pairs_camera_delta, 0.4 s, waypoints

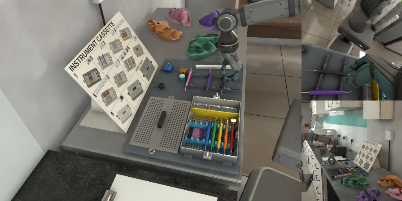R 281 -98 900, -19 45 87, 62 75 -24, 14, tips 13 26 105, 17 53 106, 3 52 105. Base. Camera 642, -11 -74 -67

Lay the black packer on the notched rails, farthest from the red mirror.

position x=+20 y=-12 z=+40 rotation rx=-2.8 ry=-18.4 rz=-16.9 grip=-1 thumb thumb_x=+0 thumb_y=+1 thumb_z=+0 index index_x=+0 index_y=+0 index_z=+0 middle middle_x=+0 middle_y=-1 middle_z=+0 | base forward=+0 left=+0 turn_left=+0.0
